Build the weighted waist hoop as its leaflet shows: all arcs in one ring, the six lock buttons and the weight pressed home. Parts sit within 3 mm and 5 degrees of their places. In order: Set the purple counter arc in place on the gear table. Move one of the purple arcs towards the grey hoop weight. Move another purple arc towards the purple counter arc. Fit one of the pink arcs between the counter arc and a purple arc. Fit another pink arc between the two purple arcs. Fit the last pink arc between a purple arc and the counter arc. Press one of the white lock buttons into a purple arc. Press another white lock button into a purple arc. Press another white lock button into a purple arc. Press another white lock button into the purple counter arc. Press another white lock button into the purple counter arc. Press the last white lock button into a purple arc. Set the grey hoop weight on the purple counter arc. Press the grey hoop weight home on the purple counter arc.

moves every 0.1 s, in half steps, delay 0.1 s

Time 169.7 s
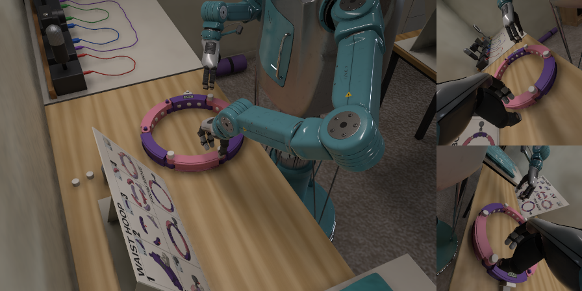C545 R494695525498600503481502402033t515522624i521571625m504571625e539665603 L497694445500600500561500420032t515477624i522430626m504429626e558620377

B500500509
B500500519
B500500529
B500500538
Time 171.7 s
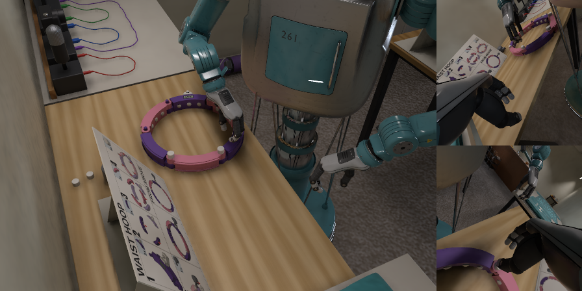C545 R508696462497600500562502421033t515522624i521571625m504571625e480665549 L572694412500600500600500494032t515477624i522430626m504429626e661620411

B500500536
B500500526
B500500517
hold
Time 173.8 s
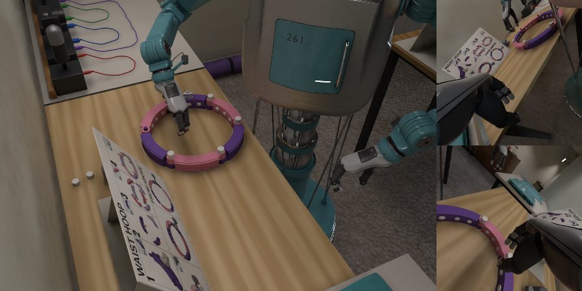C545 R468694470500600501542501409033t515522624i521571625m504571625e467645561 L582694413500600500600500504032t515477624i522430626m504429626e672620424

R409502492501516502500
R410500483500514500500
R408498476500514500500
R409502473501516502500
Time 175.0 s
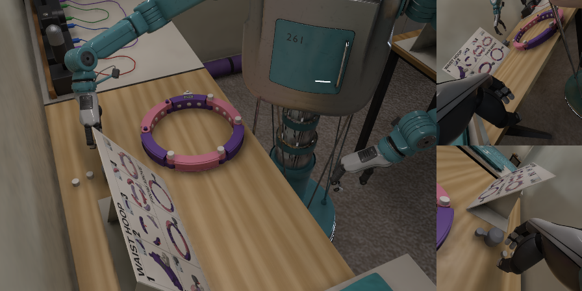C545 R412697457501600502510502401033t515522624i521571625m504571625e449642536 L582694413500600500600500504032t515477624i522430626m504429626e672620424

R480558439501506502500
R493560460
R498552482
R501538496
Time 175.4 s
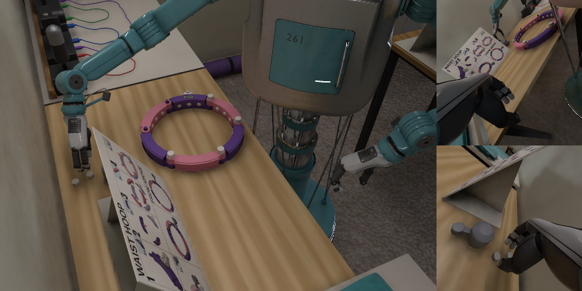C545 R406708445501600502506502400033t515522624i521571625m504571625e449647519 L582694413500600500600500504032t515477624i522430626m504429626e672620424

R502526499
R499514498
R500508500
hold
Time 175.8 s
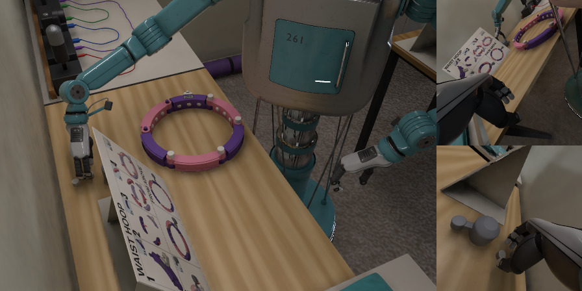C545 R406714444500600502505502400033t515522624i521571625m504571625e451649516 L582694413500600500600500504032t515477624i522430626m504429626e672620424

hold
hold
R499506498
R497512499
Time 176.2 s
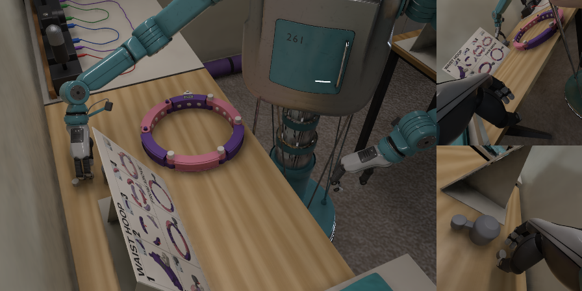C545 R406715444500600502505502400033t515522624i521571625m504571625e451649516 L582694413500600500600500504032t515477624i522430626m504429626e672620424

R498518501
R498518501
R499514498
R499510498
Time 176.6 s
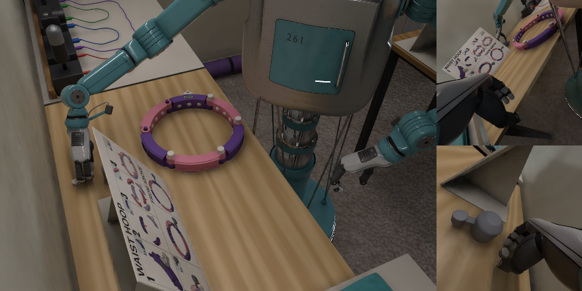C545 R405718444500600502506502400033t515522624i521571625m504571625e451649514 L582694413500600500600500504032t515477624i522430626m504429626e672620424

hold
R500502500
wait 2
Rt500506500i500496500m500494500
Ri500490500m500490500
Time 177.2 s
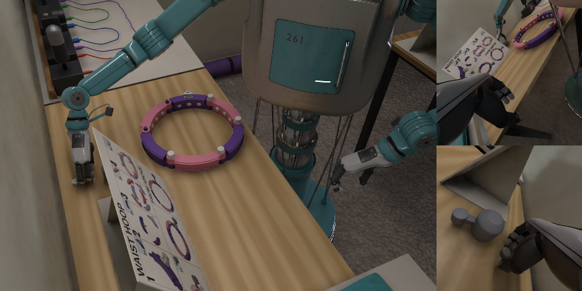C545 R406719444500600502506502400033t515522624i521571625m504571625e452650513 L582694413500600500600500504032t515477624i522430626m504429626e672620424

Ri500490500m500495500
Rt500505500i500496500m500495500
Rt500504500i500497500m500497500
Rt500504500
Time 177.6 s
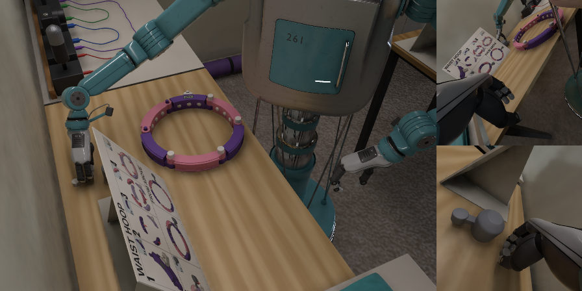C545 R406719444500600502506502400018t515529624i521562625m504563625e452650513 L582694413500600500600500504032t515477624i522430626m504429626e672620424

Rt500503499m500499499
Rt501510497i500494498m501497498
Rt502517494i500489496m501495497
Rt501517494m501494498
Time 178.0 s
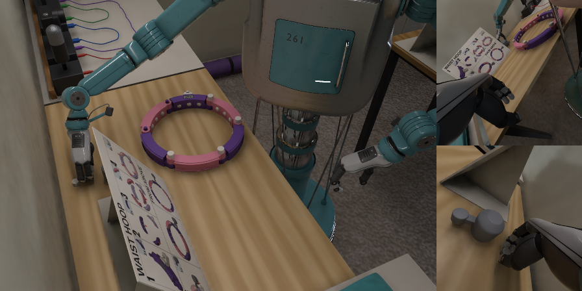C545 R405719444500600502506502400014t516531624i521561625m504562625e452650513 L582694413500600500600500504032t515477624i522430626m504429626e672620424

Rt501512496i499492497
Rm500494498
hold
hold
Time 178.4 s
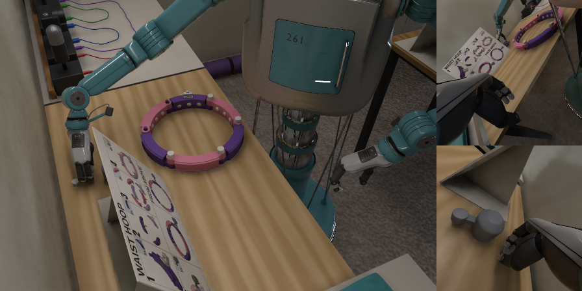C545 R405719444500600502506502400013t516532624i521560625m504562625e452650513 L582694413500600500600500504032t515477624i522430626m504429626e672620424

R499482498
R499460498
R501434502
R505420509
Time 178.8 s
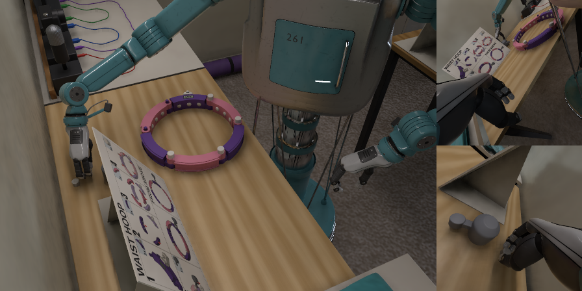C545 R405714444500600502505502400013t516532624i521560625m504561625e451649515 L582694413500600500600500504032t515477624i522430626m504429626e672620424

R520430529t500514496i500492497
R537452553499502498500t501516495i500490497m500494498
R548478570t501518494i500489496m500493497
R552494575t501519494
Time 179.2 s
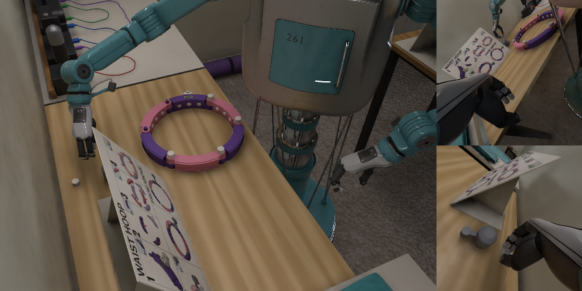C545 R409701450499600502505502400013t515532624i521560625m504561625e449645529 L582694413500600500600500504032t515477624i522430626m504429626e672620424

R553504577i499488496m501492497e536498589
R550506580i499489496e544502582
R548506581500502500500t501517494
R549504579t501516495i499490497m500493497
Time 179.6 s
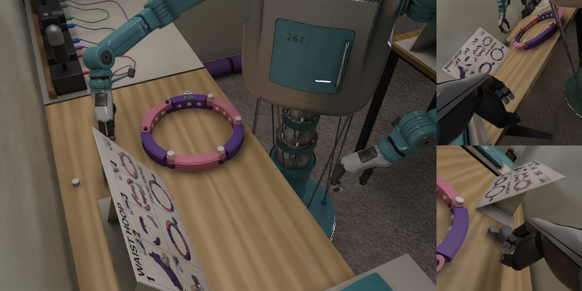C545 R422701468500600501504501400012t515532624i522559625m504562625e456644549 L582694413500600500600500504032t515477624i522430626m504429626e672619424

R551504578501502497500t501514495i499491497
R552504580t501514496i499492498
R554502581t501512496m501494498
R554500581500502500500t501512497i499493498
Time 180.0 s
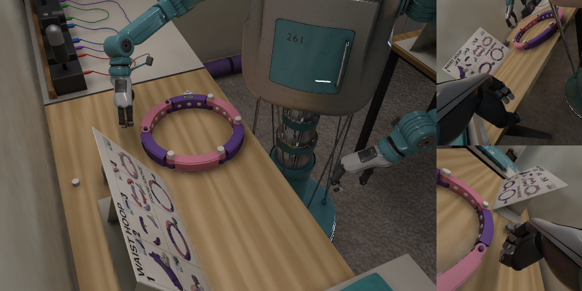C545 R432701485500600501503501400013t515532624i522559625m503561625e468643564 L582694413500600500600500504032t515477624i522430626m504429626e672619424

R551500578t501511497m501495498
R550500576t501510497i499494498
R548500577t501509497i499495498e590502536
R547502577502502499500t501508498i499496498m500496498e606520520
